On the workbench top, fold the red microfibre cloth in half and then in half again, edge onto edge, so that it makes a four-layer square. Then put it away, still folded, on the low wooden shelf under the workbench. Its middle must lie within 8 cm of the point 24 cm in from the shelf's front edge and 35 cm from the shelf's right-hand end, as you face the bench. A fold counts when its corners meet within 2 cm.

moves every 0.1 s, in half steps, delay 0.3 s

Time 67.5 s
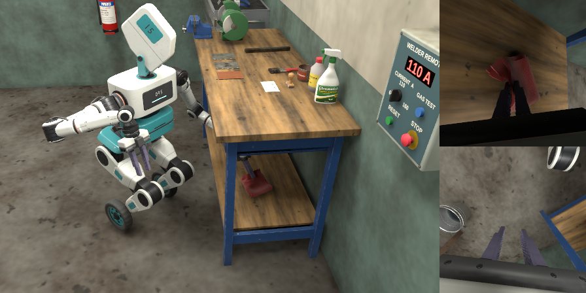C533 R423745580520597484561500579039e336698586 L556859719545582464533447421010e466776779

L495518520
hold
hold
hold
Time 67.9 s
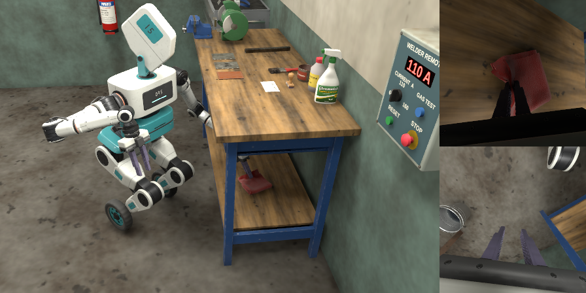C533 R423745580520597484561500579039e336698586 L554866727542586470535454418009e466775780

L497502503501500501517
L496504507500500500533
L493504513
L492502520500500500530
L490494526
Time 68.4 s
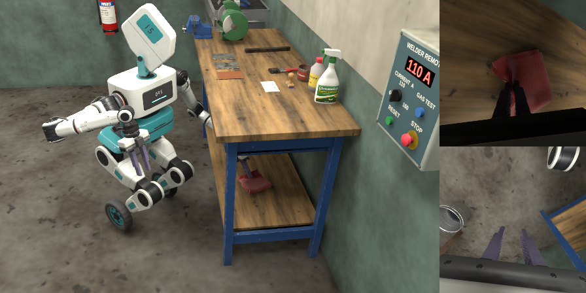C533 R423745580520597484561500579039e336698586 L553867728541586471535455418009e466775780

L487490532
L488484530
L488478524501500501500e482492525
L485464513507500501500
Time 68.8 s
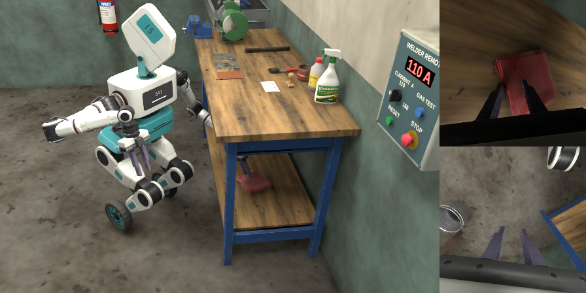C533 R423745580520597484561500579039e336698586 L551867733542586471535455418046e465774784

L479450502511500502503
L466442490516500501500
L453442478517498499500
L441448467514496499500e456514489
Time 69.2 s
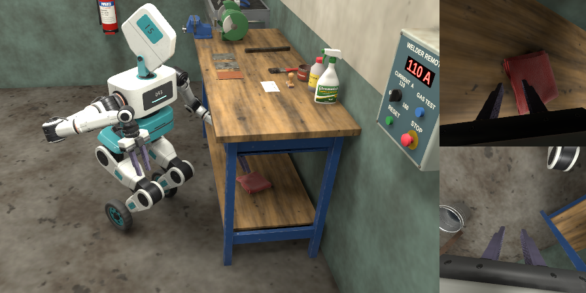C533 R423745580520597484561500579039e336698586 L548862738541587472535457417046e461772790

L436454460514498499500e457518479
L435460456514498499500
L438464456513498498500
L448470465510498498500
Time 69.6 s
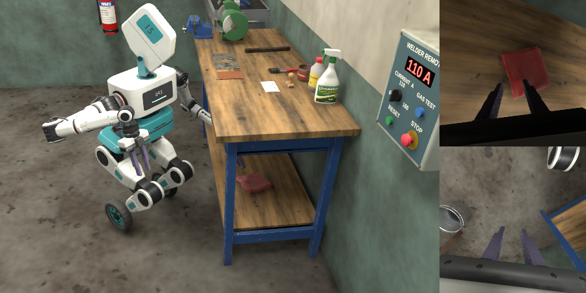C533 R423745580520597484561500579039e336698586 L540850735542589482536466413049e453772791

L461476475507498498500
L478488485
L493498493501500501500
hold
